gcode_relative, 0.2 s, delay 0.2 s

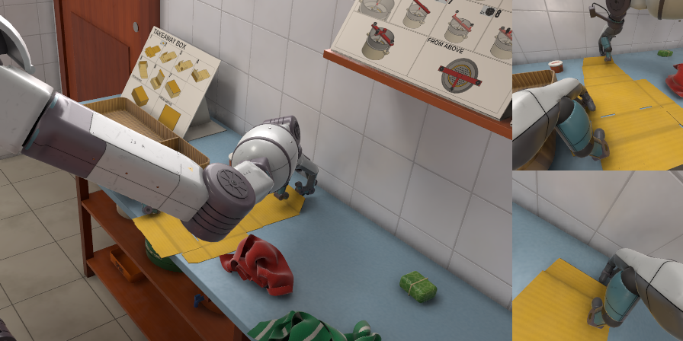R 852 -165 18, -13 0 -99, 99 -10 -13, 22, tips 24 29 133, 25 87 135, 8 54 93. L 533 -11 2, -2 -51 -86, -100 6 -1, 28, tips 25 -25 133, 24 -92 135, 8 -54 93. Base. Camera -148 -1115 893, 58 65 -50, 77 -63 8

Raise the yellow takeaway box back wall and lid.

T1 G91 G1 X0.0 Y0.0 Z0.0 A0.0 B0.0 C0.0 S14.6
T1 M100 (thumb) -0.3 1.5 0.0
T1 M100 (index) 1.4 -3.0 0.0
T2 G91 G1 X0.0 Y0.0 Z0.0 A0.0 B0.0 C0.0 S32.7
